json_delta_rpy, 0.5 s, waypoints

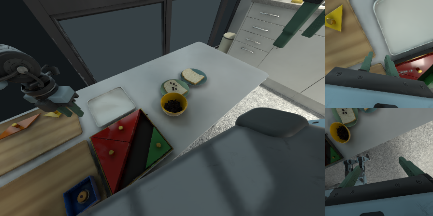R 323 -447 332, 0 0 -100, 0 -100 0, 110. L 564 166 90, 0 -1 -100, -45 -89 1, 34. Base. Camera 211 -33 440, 52 -26 -81, -45 -89 0

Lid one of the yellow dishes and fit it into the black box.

{"right": {"position": {"x": 0.1, "y": 0.2, "z": -0.4}}, "left": {"position": {"x": 51.3, "y": 50.6, "z": -0.7}, "rotation": {"roll": 0.2, "pitch": 0.2, "yaw": 40.7}}}
